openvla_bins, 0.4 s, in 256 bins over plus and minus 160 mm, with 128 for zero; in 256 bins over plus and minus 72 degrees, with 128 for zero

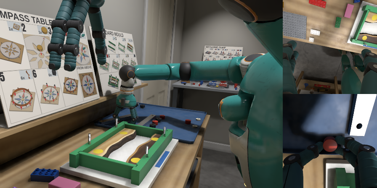R -72 141 1025, -5 98 20, 96 11 -27, 20, tips 0 -20 145, 12 18 147, -12 16 146. L -94 -60 388, -5 98 19, 20 -18 96, 126, tips 0 75 145, 12 -74 147, -12 -74 147. Base. Camera 1218, 5 -98 -19

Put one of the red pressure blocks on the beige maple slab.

129 114 125 127 131 128 9 128 130 127 128 126 127 128 126 127 128 128 128 128 128 128 255 128 128 128 128 128 128 128 128 128 128 128 128
